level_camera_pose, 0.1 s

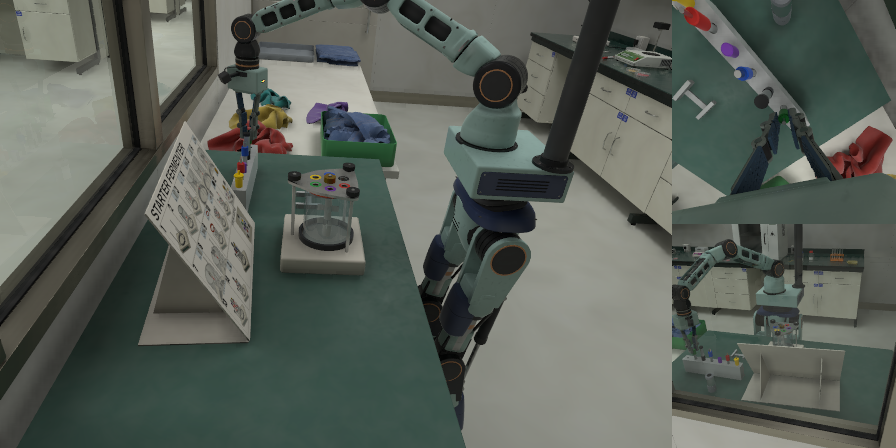R -214 502 1364, 0 100 0, -92 0 38, 18. Base. Camera 642, 4 50 87, 100 -8 0
R446625591500600500408500538018 B500500500

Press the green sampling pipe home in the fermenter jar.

R446620591500600500408500538000
